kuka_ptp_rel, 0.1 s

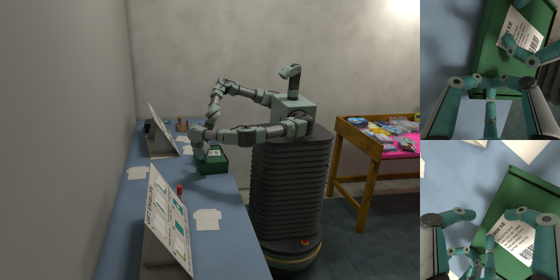R joints 111 9 -120 92 -111 71 66, 575 -17 96, 34 -1 -94, -94 4 -34, 55, tips 0 -35 137, 31 18 137, -31 18 136. L joints 92 25 -98 66 -86 96 -121, 559 94 82, -25 -40 -88, -56 -68 47, 0, tips 0 7 133, 5 -2 133, -5 -1 133. Torso joints 253. Base. Camera 758 1681 896, -13 -91 -40, -99 14 0

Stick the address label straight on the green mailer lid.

R: PTP_REL {A1 -0.41, A2 -0.16, A3 -0.11, A4 -0.27, A5 -0.22, A6 -0.19, A7 0.13}
R: GRIP(54.9)
L: PTP_REL {A1 -0.08, A2 -0.05, A3 -0.02, A4 -0.13, A5 0.01, A6 0.00, A7 -0.09}
L: GRIP(10.4)
